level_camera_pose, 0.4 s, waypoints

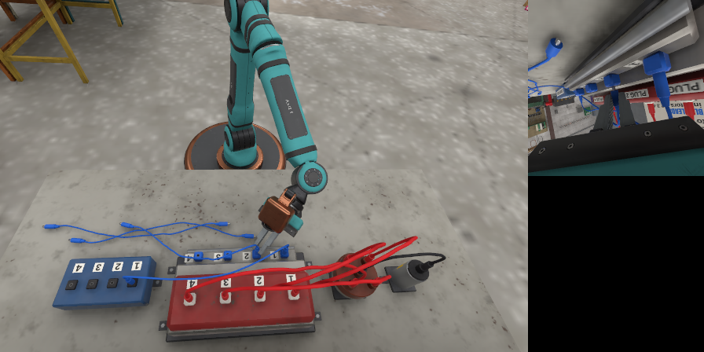R 36 626 228, -57 41 -72, 79 0 -62, 11. Base. Camera 720, 6 81 59, 100 -8 0
R509657307443541428579500438011 B500500500

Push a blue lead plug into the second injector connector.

R509660307443541428579500438000
